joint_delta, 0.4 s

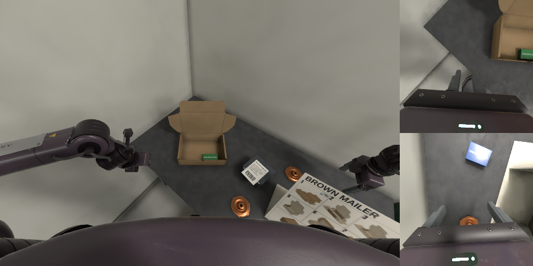R joints 89 94 -110 76 -70 5 10, 317 -638 122, 0 0 -100, -90 45 0, 100. L joints 86 73 -101 138 -70 -29 -30, 375 239 181, 34 0 -94, -1 -100 0, 26. Torso joints 859. Base. Head 0 53. Camera 128 -2 712, 60 0 -80, 0 -100 0

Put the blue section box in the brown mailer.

R447527464358562592563500 L500500500500501500499500 B500500500
